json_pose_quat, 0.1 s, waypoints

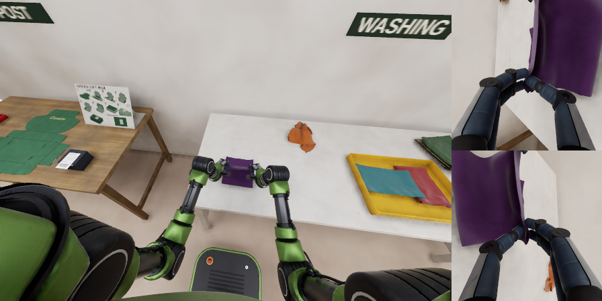R 572 -69 120, 75 38 -55, 59 0 81, 0, tips 0 -10 147, 12 4 147, -12 7 149. L 574 72 119, 75 -37 -55, -59 0 -81, 0, tips 0 6 143, 12 -6 145, -12 -7 145. Base. Head 8 52. Camera 108 10 861, 61 9 -79, 14 -99 0
{"right": {"position": [0.572, -0.069, 0.120], "rotation": [0.192, 0.556, 0.682, 0.435], "gripper": 0.000, "thumb": [0.000, -0.010, 0.147], "index": [0.012, 0.004, 0.147], "middle": [-0.012, 0.007, 0.149]}, "left": {"position": [0.574, 0.072, 0.119], "rotation": [0.193, -0.561, 0.678, -0.434], "gripper": 0.000, "thumb": [0.000, 0.006, 0.143], "index": [0.012, -0.006, 0.145], "middle": [-0.012, -0.007, 0.145]}, "base": [0.000, 0.000, 0.000], "head": [0.140, 0.907]}

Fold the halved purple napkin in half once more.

{"right": {"position": [0.589, -0.069, 0.102], "rotation": [0.193, 0.556, 0.682, 0.434], "thumb": [0.000, 0.007, 0.139], "index": [0.012, -0.007, 0.142], "middle": [-0.012, -0.008, 0.141]}, "left": {"position": [0.591, 0.071, 0.101], "rotation": [0.193, -0.561, 0.678, -0.435], "thumb": [0.000, 0.000, 0.140], "index": [0.012, -0.001, 0.143], "middle": [-0.012, -0.001, 0.142]}, "head": [0.145, 0.906]}
